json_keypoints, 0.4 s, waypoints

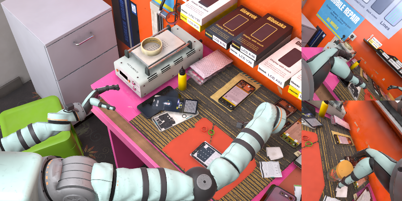R 421 -730 109, 0 -1 -100, 99 -14 0, 78, tips 13 -6 105, 18 84 105, 3 85 105. L 502 -250 143, 1 -100 2, -100 0 3, 81, tips 13 9 104, 17 -87 105, 4 -88 105. Camera -422 -506 1262, 63 9 -77, 7 -100 -6
{"right": {"points": [421.0, -729.6, 228.9, 372.7, -723.4, 108.8, 469.8, -737.3, 109.1], "thumb": [12.5, -6.2, 104.5], "index": [18.0, 84.3, 105.1], "middle": [3.2, 84.7, 105.5]}, "left": {"points": [501.6, -130.1, 139.8, 451.9, -250.3, 144.1, 552.5, -249.9, 141.2], "thumb": [13.0, 8.8, 103.8], "index": [17.4, -87.0, 104.9], "middle": [3.5, -87.5, 105.1]}}

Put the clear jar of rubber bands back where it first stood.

{"right": {"points": [381.9, -691.3, 258.5, 333.4, -684.9, 138.4, 430.4, -698.9, 138.5], "thumb": [12.6, -6.3, 104.9], "index": [18.0, 84.4, 105.1], "middle": [3.3, 85.3, 105.4]}, "left": {"points": [501.3, -130.0, 139.8, 451.7, -250.2, 144.1, 552.3, -249.7, 141.2], "thumb": [13.0, 8.9, 104.0], "index": [17.3, -86.4, 104.5], "middle": [3.6, -87.3, 105.7]}}
